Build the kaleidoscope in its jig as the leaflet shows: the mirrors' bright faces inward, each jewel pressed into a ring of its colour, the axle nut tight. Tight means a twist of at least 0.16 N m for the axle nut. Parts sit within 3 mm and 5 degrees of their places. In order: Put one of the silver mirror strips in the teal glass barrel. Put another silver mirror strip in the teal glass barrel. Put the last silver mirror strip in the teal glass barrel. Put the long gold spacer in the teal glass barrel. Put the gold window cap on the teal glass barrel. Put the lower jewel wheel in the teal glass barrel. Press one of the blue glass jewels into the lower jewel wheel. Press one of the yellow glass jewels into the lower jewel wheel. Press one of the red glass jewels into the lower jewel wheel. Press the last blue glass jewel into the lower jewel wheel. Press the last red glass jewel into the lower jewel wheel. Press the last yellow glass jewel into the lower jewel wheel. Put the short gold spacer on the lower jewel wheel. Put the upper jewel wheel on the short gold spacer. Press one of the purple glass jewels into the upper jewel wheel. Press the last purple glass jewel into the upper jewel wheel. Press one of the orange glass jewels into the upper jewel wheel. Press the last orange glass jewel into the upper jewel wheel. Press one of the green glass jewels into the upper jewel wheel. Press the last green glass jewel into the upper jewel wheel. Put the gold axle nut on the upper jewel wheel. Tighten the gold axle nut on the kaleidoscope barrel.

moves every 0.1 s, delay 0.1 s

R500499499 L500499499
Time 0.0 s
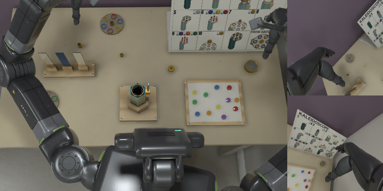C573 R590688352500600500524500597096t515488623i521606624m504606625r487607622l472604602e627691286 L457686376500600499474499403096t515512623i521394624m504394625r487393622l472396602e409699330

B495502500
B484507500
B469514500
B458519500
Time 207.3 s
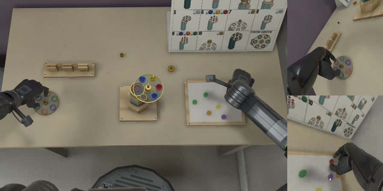C573 R586767343501600500548500588014t515527624i516567625m507543574r490540566l479539559e614694256 L408761326499600499444499417018t515476624i515430625m507457574r490459566l478461559e357704240

R500501500
hold
hold
R501500499
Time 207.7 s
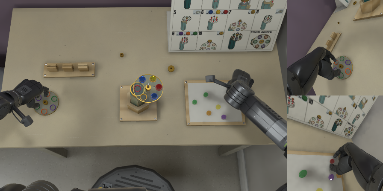C573 R586768343501600500548500588014t515527624i516567625m507543574r490540566l479539559e614694256 L408761326499600499444499417018t514476624i515430625m507457574r490459566l478461559e357704240

R500501499
hold
R500501500
hold
R501499499i499500500
hold
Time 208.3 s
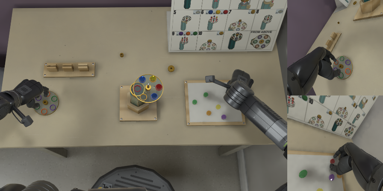C573 R586768343501600500548499588013t515527624i515567625m507543574r490540566l479539559e614695256 L408761325499600499444499417018t514476624i515430625m507457574r490459566l478461559e357704240

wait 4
Rt500500501i500498500
R500499500t500503501i501495500
hold
Rt500505500i501495500
Rt500506500i500495500
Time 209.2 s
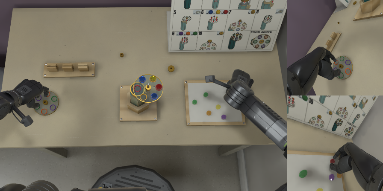C573 R586768343501600500548500588009t515529625i516563625m507543574r490540566l479539559e614695256 L408761326499600499444499417018t514476624i515430625m507457574r490459566l478461559e357704240

Rt500506500i500495500
Rt500502499i500498499
Rt500507497i501493497m500500499r500500499l500500499
Rt501512496i502488496m500500497r500500497l500500497
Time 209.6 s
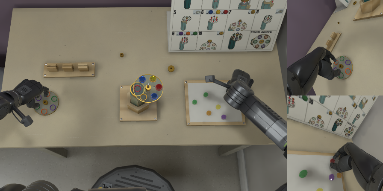C573 R586768343501600500548500588006t515531625i516561626m506543574r490540566l479539559e614695256 L408761325499600499444499417018t514476624i515430625m507457574r490459566l478461559e357704240

Rt501515495i502486495l501500497
Rm500500497r500500497
Rm500500497r500500497l501501498
Rm500500497l500500498
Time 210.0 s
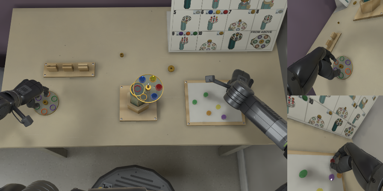C573 R586768343501600500548500588004t515532624i516559625m507544570r490540562l479540556e614695256 L408761326499600499444499417018t514476624i515430625m507457574r490459566l478461559e357704240

Rm500500497r500500497l500500498
Rm500500497r500500497l500500498
hold
R501496499m500500497r500501497l500501498
R501491499
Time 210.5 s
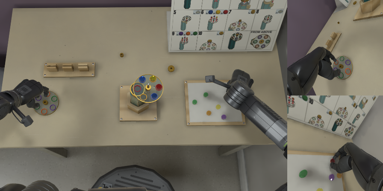C573 R586768343501600500548500588004t515533624i516559625m507544566r490540559l479540553e614694256 L408761326499600499444499417018t515476624i515430625m507457574r490459566l478461559e357704240

R500486500
R499482499m500501498r500501499l500501499
R496478498500496500500
R491474497500491499500
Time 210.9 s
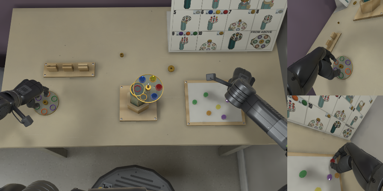C573 R585763343501600500548499588004t515533624i516559625m507544564r490541557l479541552e614692256 L408761326499600499444499417018t514476624i515430625m507457574r490459566l478461559e357704240

R488473496500488499500r499501499
R485472496499487500500
R484474495499486500500
R482474495499486500500
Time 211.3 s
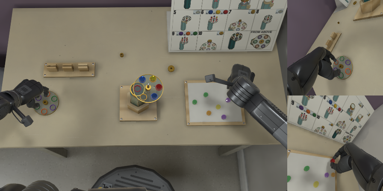C573 R581753342502600500534499594005t515533624i516559625m507545563r490542556l478542551e616688253 L408761325499600499444499417018t514476624i515430625m507457574r490459566l478461559e357704240

R481475495499486499500
R478475495499486499500
R475476494500486500500
R474477494500486500500
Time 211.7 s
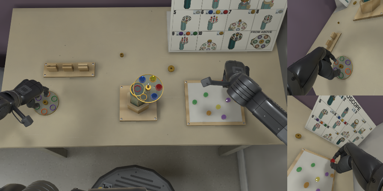C573 R572742340504600499514500599005t515533624i516559625m507545563r490542556l478542551e616683252 L408761325499600499444499417018t514476624i515430625m507457574r490459566l478461559e357704240

R472478494499486500500
R471479493499486500500e494486506
R470479493499486500500 Le500500500
R471478493499486499500
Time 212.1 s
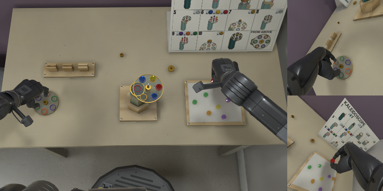C573 R560733337504600500494501600005t515533624i516559625m507545563r490542556l478542551e614679254 L408761325499600499444499417018t515476624i515430625m507457574r490459566l478461559e357704240

R471476494500486500500
R471481493499486500500
R471478494499486500500
R471479493499486500500
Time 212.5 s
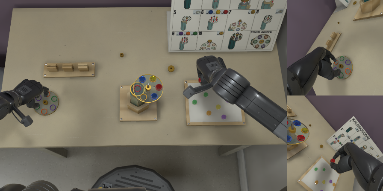C573 R547724334505600500473502596005t515533624i516559625m507545563r490542556l478542551e611673257 L408761325499600499444499417018t514476624i515430625m507457574r490459566l478461559e357704240

R471480493500486500500
R470481493500486500500
R470483494499486499500
R468486494499487499500
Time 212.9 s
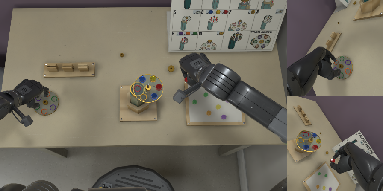C573 R533715330506600500452503588005t515533624i516559625m507545563r490542556l478542551e605669262 L408761325499600499444499417018t514476624i515430625m507457574r490459566l478461559e357704240

R467492495499489500500
R466495496500490500500
R465499496500491500500
R464500496500491500500
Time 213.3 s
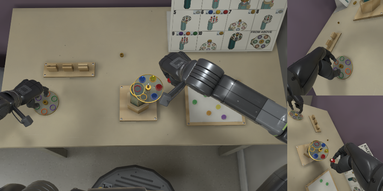C573 R520712329507600500440504580005t515533624i516559625m507545563r490542556l478542551e599668267 L408761326499600499444499417018t515476624i515430625m507457574r490459566l478461559e357704240

R464502497499491500500
R464502497500491500500
R468507497500492501500e479500515
R474512497500493501500
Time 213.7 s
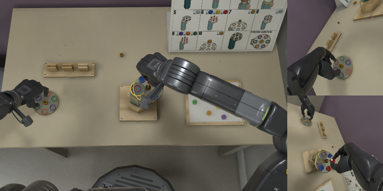C573 R503713327508600501429505570005t515533624i516559625m507545563r490542556l478542551e588667276 L408761326499600499444499417018t514476624i515430625m507457574r490459566l478461559e356703240

R485518497
R494522498500498500500
R500520499
R501515500
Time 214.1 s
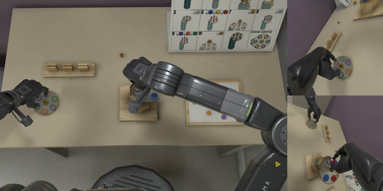C573 R497720326508600501425505566005t515533624i516559625m507545563r490542556l478542551e585670278 L408761326499600499444499417018t514476624i515430625m507457574r490459566l478461559e356703240

R502508500
hold
hold
hold
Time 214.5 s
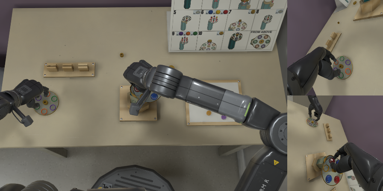C573 R497725326508600501425505566005t515533624i516559625m507545563r490542556l478542551e586672279 L408761326499600499444499417018t515476624i515430625m507457574r490459566l478461559e356703240

hold
R500500500
hold
R499500500
R499500500
hold
